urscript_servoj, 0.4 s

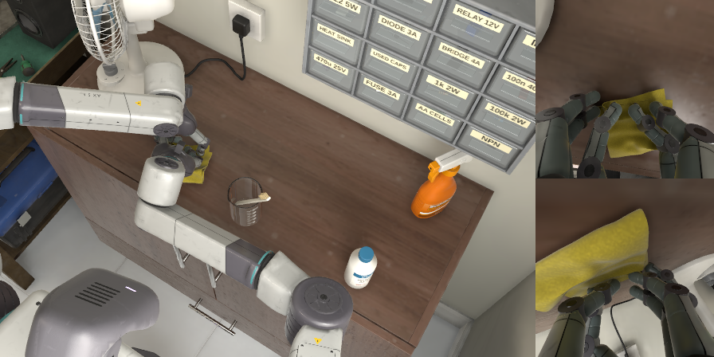R joints 80 -13 -96 76 24 -65 9, 601 309 822, 62 36 -69, -20 93 31, 11, tips 0 -15 145, 12 13 146, -12 14 147. L joints 119 56 -119 110 90 -70 153, 611 312 818, 6 1 -100, 19 -98 1, 66, tips 0 42 145, 12 -41 147, -12 -41 146. Torso joints 169. Camera 118 -215 1950, 41 25 -88, 53 -85 1
servoj([1.3900, -0.2193, -1.6729, 1.3294, 0.4122, -1.1356, 0.1527]) # right
rq_move(233) # right
set_thumb([0.000, -0.015, 0.145]) # right
set_index([0.012, 0.013, 0.146]) # right
set_middle([-0.012, 0.014, 0.147]) # right
servoj([2.0723, 0.9792, -2.0787, 1.9169, 1.5647, -1.2250, 2.6681]) # left
rq_move(121) # left
set_thumb([0.000, 0.042, 0.145]) # left
set_index([0.012, -0.041, 0.147]) # left
set_middle([-0.012, -0.041, 0.146]) # left
set_torso([0.169])

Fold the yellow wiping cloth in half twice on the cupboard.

servoj([1.3892, -0.2178, -1.6750, 1.3313, 0.4132, -1.1302, 0.1477]) # right
rq_move(228) # right
set_thumb([0.000, -0.017, 0.147]) # right
set_index([0.012, 0.013, 0.147]) # right
set_middle([-0.012, 0.013, 0.147]) # right
servoj([2.0688, 0.9830, -2.0779, 1.9165, 1.5663, -1.2187, 2.6638]) # left
rq_move(120) # left
set_thumb([0.000, 0.043, 0.146]) # left
set_middle([-0.012, -0.041, 0.147]) # left
